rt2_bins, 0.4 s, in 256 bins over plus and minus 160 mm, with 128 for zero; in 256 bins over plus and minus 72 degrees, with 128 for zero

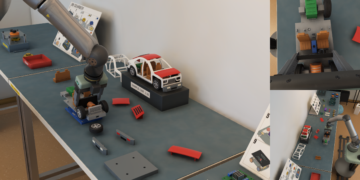R 459 -182 86, 0 44 -90, 100 -1 0, 83. Base. Camera -83 -1351 671, 50 77 -39, 84 -54 0

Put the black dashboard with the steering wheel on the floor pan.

0 128 128 129 128 128 128 28 128 128 128
